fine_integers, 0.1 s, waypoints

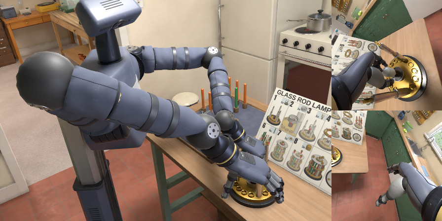R 414 -372 340, 0 0 -100, 100 0 0, 96, tips 15 -12 123, 21 106 124, 4 106 125, -13 107 122, -28 104 102. L 506 -21 111, 7 13 -99, -90 44 0, 27, tips 15 -18 125, 15 -76 126, 6 -44 74, -10 -40 66, -21 -39 59. Base. Camera 287 -917 892, -8 87 -49, 99 3 -11
41360,-37208,34016,-22202,-22214,-1,9600,1494,-1194,12309,2112,10564,12424,394,10618,12530,-1255,10668,12163,-2816,10435,10223,50576,-2079,11089,-15992,25566,1085,2706,1517,-1787,12482,1460,-7619,12559,649,-4367,7376,-998,-4032,6570,-2122,-3890,5924,0,0,0

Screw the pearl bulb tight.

41361,-37222,34009,-22202,-22215,-4,9600,1493,-1192,12310,2113,10562,12425,394,10616,12531,-1256,10666,12164,-2816,10434,10224,50602,-2090,10993,-19821,22839,1448,2685,1533,-1793,12485,1458,-7611,12556,648,-4374,7393,-1001,-4099,6601,-2096,-3903,5855,-2,0,-9
